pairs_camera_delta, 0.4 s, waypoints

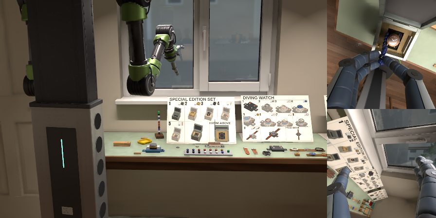R 84 -269 1868, 38 17 91, 14 -98 12, 126, tips 0 -75 146, 12 74 147, -12 74 147. L -438 77 1909, -6 97 23, 97 1 23, 5, tips 0 11 146, 12 -12 146, -12 -10 147. Base. Camera 656, -2 -98 -21

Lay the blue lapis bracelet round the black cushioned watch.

R: rotation rx=+0.0 ry=+0.0 rz=+0.1 thumb thumb_x=+0 thumb_y=+0 thumb_z=+0 index index_x=+0 index_y=+0 index_z=+0 middle middle_x=+0 middle_y=+0 middle_z=+0 | L: position x=+1 y=-38 z=+3 rotation rx=+4.6 ry=+29.5 rz=+9.9 grip=-5 thumb thumb_x=+0 thumb_y=-2 thumb_z=-1 index index_x=+0 index_y=+1 index_z=-1 middle middle_x=+0 middle_y=+3 middle_z=-2 | base forward=+0 left=+0 turn_left=+0.0
